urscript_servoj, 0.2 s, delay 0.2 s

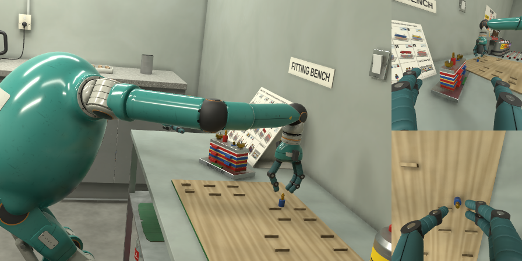R joints 90 81 -59 62 93 -89 17, 577 -514 74, 0 0 -100, 97 -24 0, 31, tips 0 -24 145, 12 23 147, -12 23 147. L joints 73 65 -59 111 15 4 144, 556 10 129, 42 -90 -9, -91 -42 0, 126, tips 0 75 145, 12 -74 147, -12 -74 147. Torso joints 369. Base. Camera -487 -1551 583, 55 80 -24, 84 -54 11
servoj([1.5713, 1.4204, -1.0384, 1.0838, 1.6161, -1.5571, 0.2930]) # right
rq_move(193) # right
set_thumb([0.000, -0.024, 0.145]) # right
set_index([0.012, 0.023, 0.147]) # right
set_middle([-0.012, 0.023, 0.147]) # right
servoj([1.2674, 1.1314, -1.0273, 1.9372, 0.2609, 0.0726, 2.5131]) # left
rq_move(0) # left
set_thumb([0.000, 0.075, 0.145]) # left
set_index([0.012, -0.074, 0.147]) # left
set_middle([-0.012, -0.074, 0.147]) # left
set_torso([0.369])
set_base([0.000, 0.000, 0.0000])

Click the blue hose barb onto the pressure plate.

servoj([1.5515, 1.4212, -1.0366, 1.0946, 1.6167, -1.5363, 0.3015]) # right
set_index([0.012, 0.023, 0.146]) # right
